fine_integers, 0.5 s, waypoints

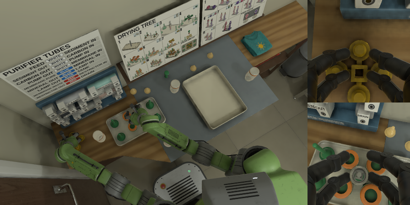R 590 104 189, 59 15 -79, 26 -97 0, 23, tips 18 -19 146, 18 19 147, -18 20 147, -18 -20 147. L 663 493 45, 50 -1 -87, -1 -100 0, 25, tips 18 21 145, 18 -20 145, -18 -21 145, -18 20 145. Base. Camera 216 165 1397, 29 -15 -95, -47 -88 -1
58981,10401,18864,-28756,-3758,-9812,2267,1842,-1944,14639,1842,1923,14679,-1842,1961,14669,-1842,-1966,14671,66334,49303,4541,30308,-179,8055,2516,1842,2137,14531,1842,-1980,14505,-1842,-2074,14497,-1842,1976,14521,0,0,0

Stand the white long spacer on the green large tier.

58923,10396,15116,-28731,-3755,-9839,2257,1842,-1959,14643,1842,1902,14667,-1842,1392,14571,-1842,-1397,14494,66411,49274,3307,30309,-164,8079,3242,1842,2427,14704,1842,-2462,14707,-1842,-2452,14687,-1842,2831,14786,5,-2,0
